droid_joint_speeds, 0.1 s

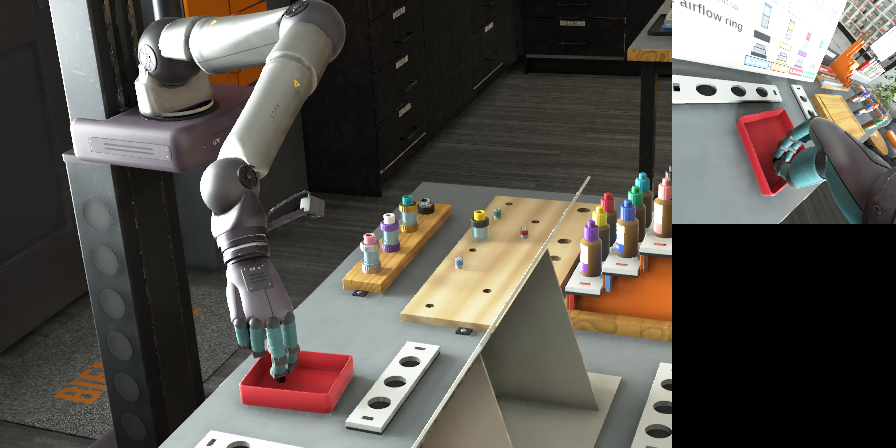R joints 13 79 -65 73 -76 -44 124, 541 -470 29, 0 0 -100, 73 -68 0, 3, tips 15 37 124, 24 53 125, 6 57 125, -10 43 57, -21 41 52. Torso joints 680. Base. Camera 1266 -1505 733, -48 79 -38, 87 49 -8

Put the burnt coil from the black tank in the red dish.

[0.01, -0.01, -0.01, 0.00, -0.01, -0.01, -0.01, 0.93, 0.000, -0.031, 0.004, 0.000, 0.020, 0.001, 0.000, 0.022, 0.004, 0.000, 0.000, 0.000, 0.000, 0.000, 0.000, 0.000, 0.000, 0.000, 0.00]
